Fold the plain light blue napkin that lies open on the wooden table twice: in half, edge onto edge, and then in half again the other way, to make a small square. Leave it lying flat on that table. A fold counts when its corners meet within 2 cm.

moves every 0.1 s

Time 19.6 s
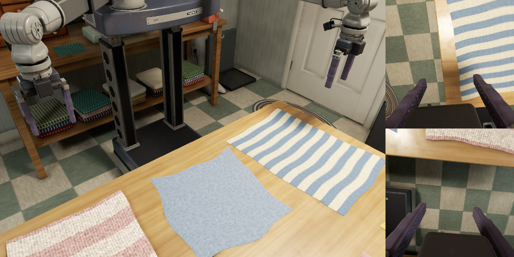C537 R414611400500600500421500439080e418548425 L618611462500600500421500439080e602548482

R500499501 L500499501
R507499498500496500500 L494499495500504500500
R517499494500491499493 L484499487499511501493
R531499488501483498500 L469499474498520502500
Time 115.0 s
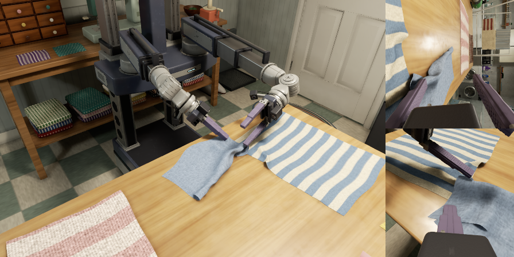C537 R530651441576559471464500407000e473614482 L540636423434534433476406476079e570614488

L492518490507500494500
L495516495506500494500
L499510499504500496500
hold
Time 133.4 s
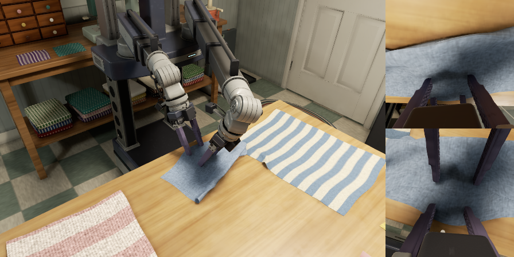C537 R504652427533590472436500423048e474596468 L513652417466590527436500423060e531596425

L496500504
L495500504500500500500
L494500505
L494500504
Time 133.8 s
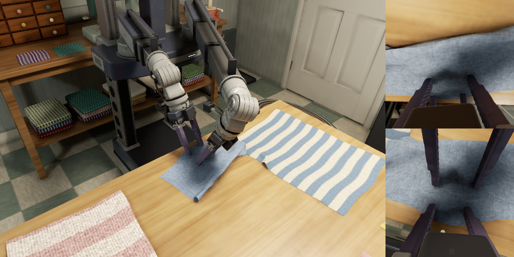C537 R504652427533590472436500423048e474596468 L511652419467590527436500423060e529596426

L496500503
L497500502500500500500
hold
hold
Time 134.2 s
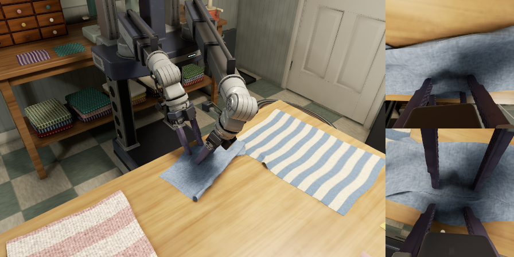C537 R504652427533590472436500423048e474596468 L511652419467590527437500423060e528596427

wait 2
L500500500
L502500498
L503500497
L505500496
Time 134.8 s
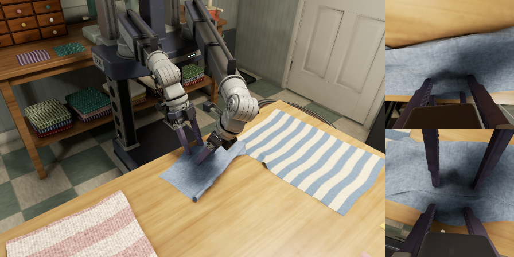C537 R504652427533590472436500423048e474596468 L511652419467590527436500423060e529596426

L505500496
L505500497
L503500498
hold
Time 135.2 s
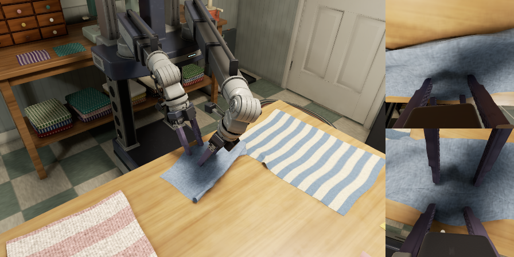C537 R504652427533590472436500423048e474596468 L512652418466590528436500423060e530596425

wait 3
R500497501 L501498500
R500491501e499492500 L501492500e500492500
R500484500e499485500 L501484500e500485500
R500480500e500482500 L500480501e500482500
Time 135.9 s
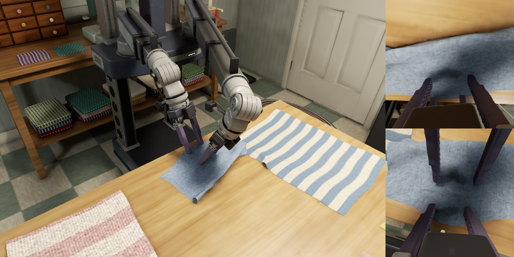C537 R504650427533590472436500423048e474593468 L513650417467590527436500423060e530593425

R500484501e500485500 L500484501e500485500
hold
hold
hold
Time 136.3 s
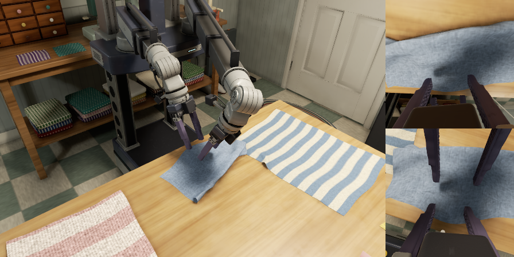C537 R504646427533590473436500423048e474589468 L513646417467590527436500423060e530589425

R498498494502499497497 L500500500496498502496
R495497486505499494490 L499500499491496504487
R490496475510498491500 L497499497485493507500
R489495469513497490483 L495497494482491508478
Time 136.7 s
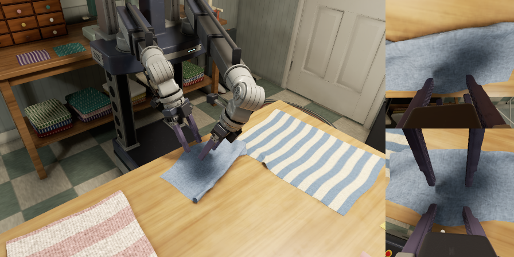C537 R502646422540589479437510423039e470590459 L512647417461591516441489420051e533590431

R488494464515497490500 L493494491480489508500
R489493462516498491491 L490492488480488506485
R492493461517498493500 L488493485481488502500
R495493459518498496490 L485495481483487497486
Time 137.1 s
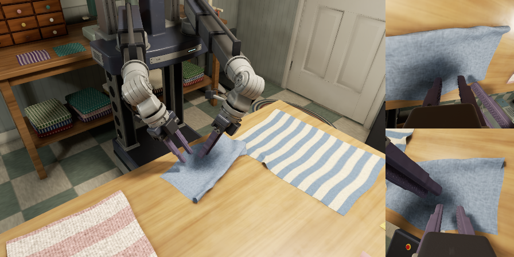C537 R498644409550586497442531425022e461590432 L509645413453588490453466419027e533590445

R499495458518499499500 L481497476485485494500
R502496459519499502494 L477497472486484491490
R505496461519500505500 L473495468486484490500
R507496464519500507495 L470493466486484490494
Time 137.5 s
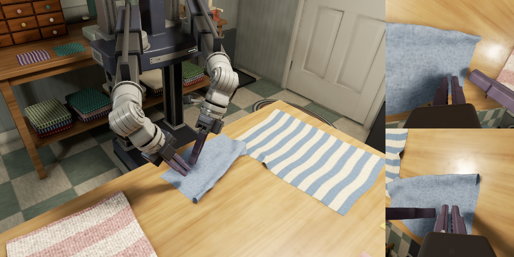C537 R497642391550584522443551436005e462590402 L500644401468586461467451419005e517590451

R508497472516500508500 L474492469488486492500
R507497481511500507500 L480492477491489494500
R504498491506500505500 L490494487495494497500
L495496496
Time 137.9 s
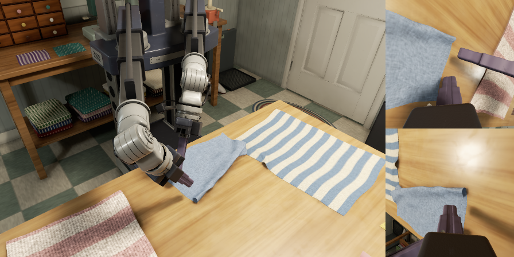C537 R500642382543583536438556445000e469590384 L491642391483583447475444421000e502590450

hold
hold
hold
hold
L501498502
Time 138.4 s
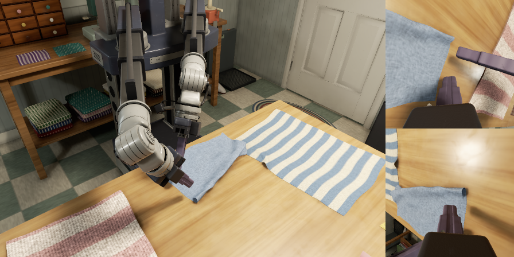C537 R500642382542583537438556445000e469590384 L491641391483583446475444421000e502590450

hold
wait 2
R501499501
R501503501e500505500 L500503501e500505501
R501511501e500513500 L500511501e500513501
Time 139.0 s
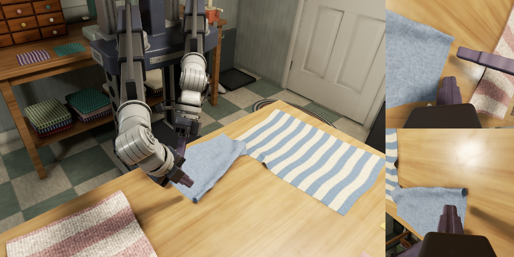C537 R500642382542583537438556445000e469590384 L491641391483582446475443421000e502590450

R500519501e500520500 L500519501e500520500
R500521501e499523499 L500521501e500523501
R500517501e499519499 L500516501e500519501
Re500510499 L501508501e500510501
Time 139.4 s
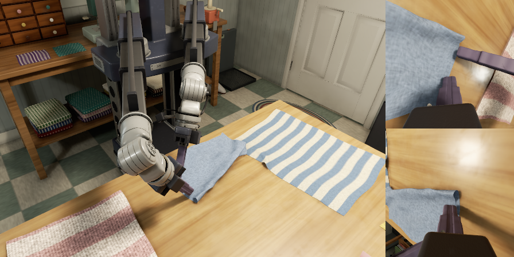C537 R500650382542583537438556445000e469598384 L491650391483583446475444421000e502598450

hold
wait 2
L500498501
hold
R501499501
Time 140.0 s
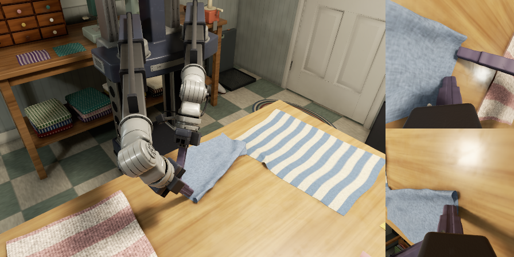C537 R500651382542583537438556445000e469598384 L491650391483583446475444421000e502598450

R501500501 L500499501
R500501501 L500501501
R500502501 L500502501
R500502501 L501502501
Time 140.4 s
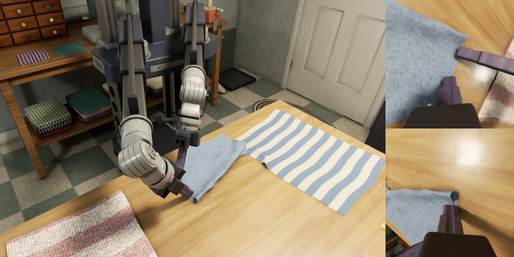C537 R500652382542583537438556445000e469599384 L491651391483583446475444421000e502599450

R501502501 L501502501
R501502501 L501502501
R501498501e500499500 L500498501e500499500
hold
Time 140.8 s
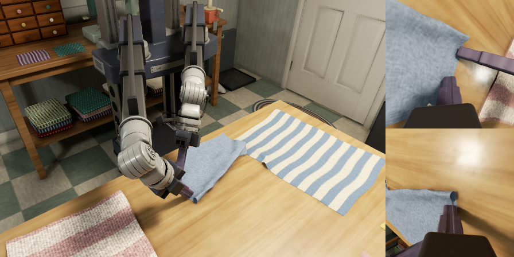C537 R500652381542583537438556445000e469600383 L491652391483582446475443421000e502600450

hold
hold
hold
R500499501 L502499501
R500500501499500501500 L502499502
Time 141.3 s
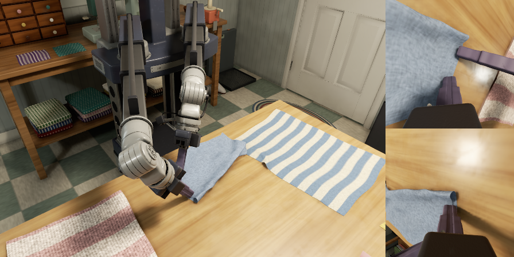C537 R500652382542583537438556445000e469600384 L491652391483583446475444421000e502600450

L502499502
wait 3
L501500501500500500500
hold
hold
L500500500500500500500
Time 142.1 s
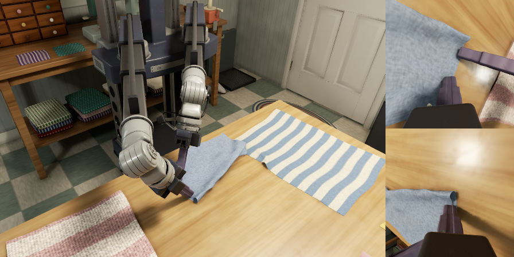C537 R500652382542583536437555445000e469600384 L491652392483583447475444421000e502600450

hold
hold
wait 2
L500499502
L498499504
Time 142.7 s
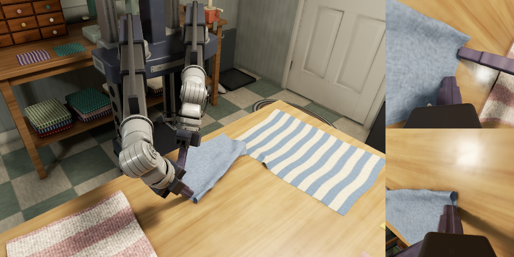C537 R500652382542583536437555445000e469600384 L491652392483583447475444421000e502600450

L497500506
L496500506
L496500506
hold
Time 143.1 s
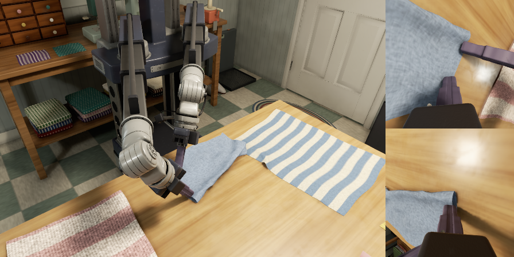C537 R500652382542583536437555445000e469600384 L490652394483583447475444421000e501600452

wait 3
L500499501
L499499501
L496499502
L495500502
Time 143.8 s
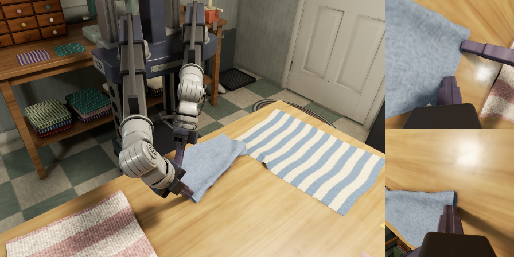C537 R500652382542583536437555445000e469600384 L489652395483583447475444421000e500600453

L494500502
L494500502
hold
hold
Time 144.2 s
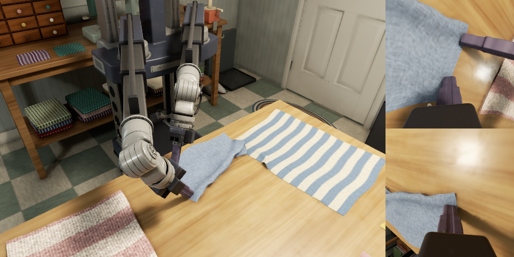C537 R500652382542583536437555445000e469600384 L487652395483583447474444421000e498600454

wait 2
R500499501 L500499500
R500494501e500495500 L500494500e500495500
R500486501e500487500 L500486500e500487500
R501475501e499479499 L501476500e501479501
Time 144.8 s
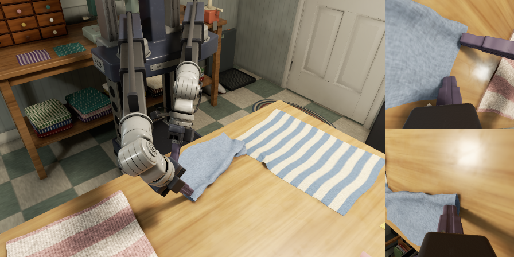C537 R500649382542583536437555445000e469598384 L486649395483583447475444421000e498598454

R501469501e498476497 L501469501e501476503
R500466501e497475497 L501467501e502475504
R500469501e498475498 L501469502e501475503
R500472501e500476500 L501472501e500476500
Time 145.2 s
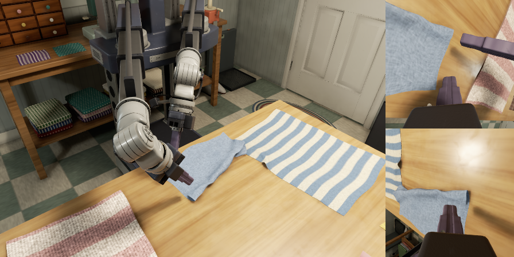C537 R500640382543582537438557446000e469588383 L487639395483582445475443422000e499588454

R501478501e503477502 L501478501e499477496
hold
R501495501
L500500501
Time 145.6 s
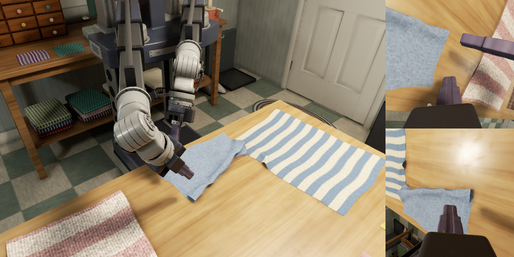C537 R500634382542583536437555445000e470582384 L487634395483583447475444421000e498582453

hold
hold
R497499507496500498500 L510501508504503502500
R493501514491500496510 L520505516508507503510
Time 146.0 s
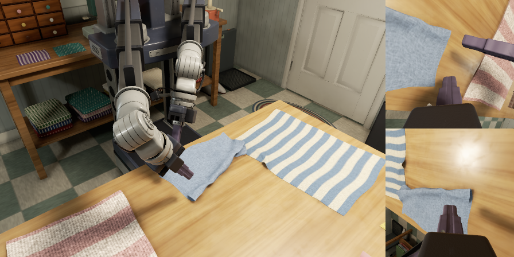C537 R499635383543584533438554443000e469582385 L489635396481584450474446420000e500582453

R490503526484500495506 L535508525513512505506
R490505535480500496509 L542509530516516506509
R492508544478500500500 L547509529517518506500
R497509547480500505513 L544507525517519503522
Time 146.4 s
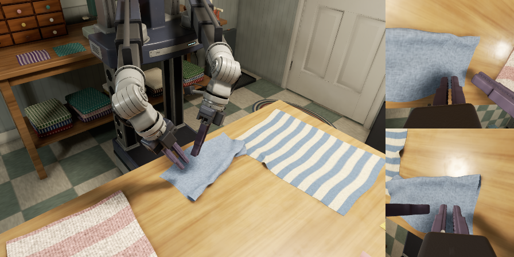C537 R496638397545589511440539431013e463582411 L505639407467590473459461417010e520582450

R505511548483499510500 L540508516518517499500
R512511547486499514521 L535508509518516494526
R517510545488500516500 L530508501518513491500
R519507542489501515516 L525506497517512489517
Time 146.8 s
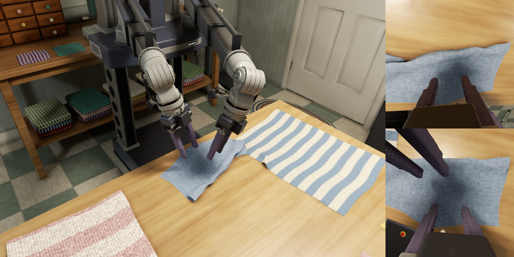C537 R501642415528596494435514425043e474582440 L518642409472596502441485421044e532582435

R518504534491501513500 L519503495514509489500
R514502524493501509500 L512501496510507491500
R508500513496500505500 L506500498
hold
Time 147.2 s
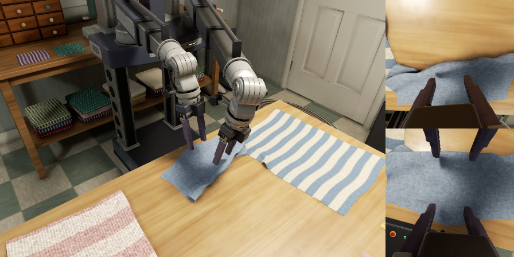C537 R505643423516598485434500425047e485582455 L523643408482597515434500425048e530582423

L500498501500500499500
hold
hold
R495498496503500498492 L500498502497498502492
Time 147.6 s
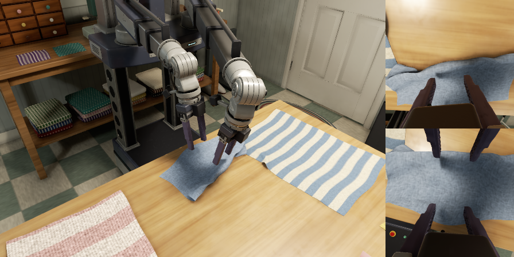C537 R506643423517598485434500425047e485582455 L523643408483597516434500425048e530582423

R488498491507500495476 L499498504494497503476
R480497484511501492500 L496498507490495505500
R476495480514501490463 L493497510486494506463
R474493477516501489500 L490495515483492507500
